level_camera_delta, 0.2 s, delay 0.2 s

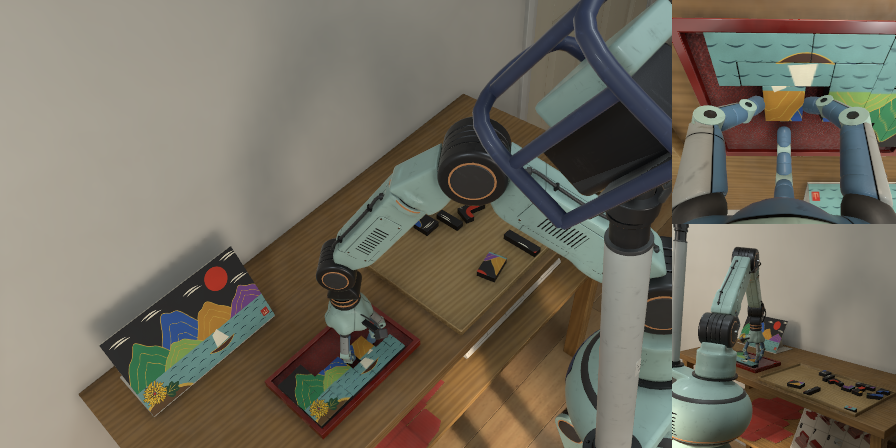R -119 1190 775, 1 100 -2, -97 1 -25, 43, tips 0 -32 146, 27 16 146, -22 12 146. Base. Camera 1221, -10 73 68, 99 13 0

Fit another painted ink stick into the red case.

R501500500500500500502t500498500i502501500m498501500 B500500500
